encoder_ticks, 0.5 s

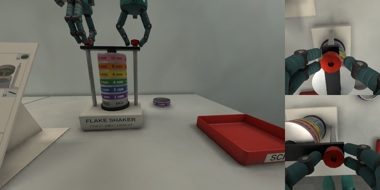R joints 144 47 -105 68 127 -91 147, 564 -103 301, 0 0 -100, -21 -98 0, 32, tips 0 -25 146, 12 24 146, -12 24 146. L joints 131 36 -79 48 107 -104 -155, 602 60 302, 0 -3 -100, 95 -32 1, 33, tips 0 25 145, 12 -24 146, -12 -25 147. Torso joints 419. Base. Head -16 14. Camera 191 -26 200, 93 -27 -25, -28 -96 0
3681,2586,852,2822,3491,1012,3717,32,0,-25,146,12,24,146,-12,24,146,3537,2452,1152,2598,3264,869,281,33,0,25,145,12,-24,146,-12,-25,147,419,0,0,2048,1866,2212

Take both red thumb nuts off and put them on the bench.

3679,2586,856,2821,3489,1010,3702,9,0,-20,146,12,16,146,-12,21,148,3537,2452,1151,2598,3264,869,296,8,0,16,146,12,-15,147,-12,-20,147,419,0,0,2048,1868,2212
